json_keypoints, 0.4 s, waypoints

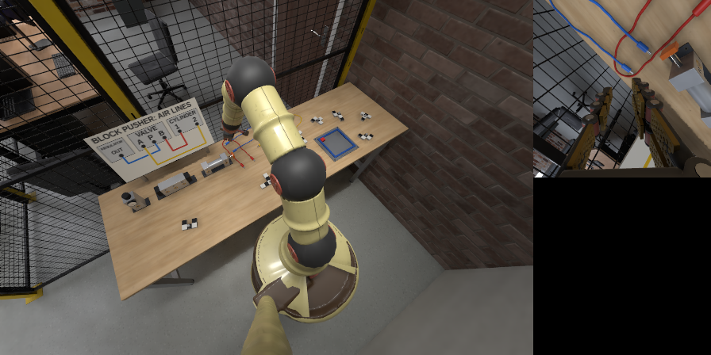R 756 -90 178, 51 -6 -86, -60 69 -41, 30. Base. Camera 35 153 1035, 38 -27 -88, -57 -82 0
{"arm": {"points": [694.9, -81.7, 281.4, 770.7, -106.8, 188.3, 740.4, -72.2, 167.9]}, "base": [0.0, 0.0, 0.000]}

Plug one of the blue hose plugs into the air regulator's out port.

{"arm": {"points": [731.6, -85.3, 269.1, 798.0, -86.4, 166.0, 753.8, -69.0, 149.6]}, "base": [0.1, 0.0, 0.000]}
